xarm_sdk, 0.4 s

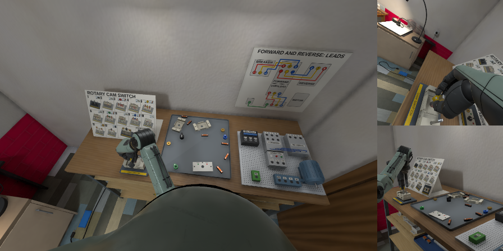R 391 380 91, 0 0 -100, 17 99 0, 15, tips 19 40 148, 27 73 149, 5 76 150, -17 70 146. Base. Camera 103 15 833, 60 13 -79, 21 -98 0
arm.set_servo_cartesian([391.0, 379.8, 91.5, -180.0, -0.1, 170.2])
arm.set_gripper_position(110)
arm.move_thumb(19.5, 40.4, 147.9)
arm.move_index(27.2, 72.8, 149.5)
arm.move_middle(4.9, 76.0, 150.2)
arm.move_ring(-16.7, 69.6, 145.5)
base.move(0.0, 0.0, 0.0)

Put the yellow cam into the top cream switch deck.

arm.set_servo_cartesian([391.0, 379.8, 87.4, -180.0, -0.1, 170.2])
arm.set_gripper_position(119)
arm.move_thumb(19.4, 39.3, 147.9)
arm.move_index(27.2, 73.8, 149.5)
arm.move_middle(4.9, 76.8, 150.1)
arm.move_ring(-16.7, 69.5, 145.6)
